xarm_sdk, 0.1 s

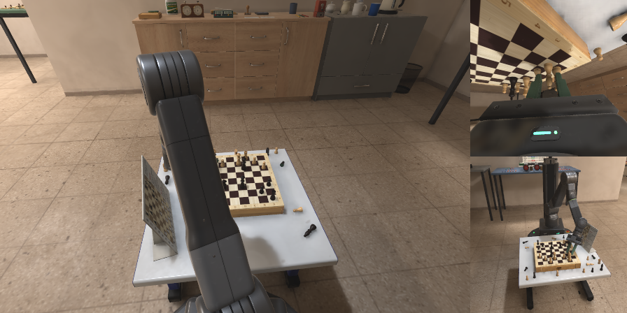R 656 100 488, 51 -41 -75, 63 78 0, 28. Base. Camera -82 1 1075, 79 1 -61, 1 -100 0
arm.set_servo_cartesian([656.2, 99.8, 487.7, -180.0, 41.1, 141.1])
arm.set_gripper_position(214)
base.move(0.0, 0.0, 0.0)

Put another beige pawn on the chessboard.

arm.set_servo_cartesian([660.0, 102.2, 516.1, -180.1, 39.7, 141.0])
base.move(-0.1, -0.1, 0.0)
